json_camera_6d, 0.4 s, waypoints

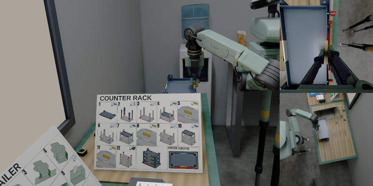R 263 -54 1243, 11 85 52, 98 -1 -20, 8. Base. Camera 627, -7 -94 -33
{"arm": {"position": [0.263, -0.054, 1.243], "rotation": [0.163, -0.532, 0.831, 0.981, -0.006, -0.196], "gripper": 0.008}, "base": [0.000, 0.000, 0.000]}

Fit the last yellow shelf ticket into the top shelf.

{"arm": {"position": [0.267, -0.047, 1.244], "rotation": [0.162, -0.532, 0.831, 0.981, -0.008, -0.196], "gripper": 0.000}, "base": [0.000, 0.000, 0.000]}
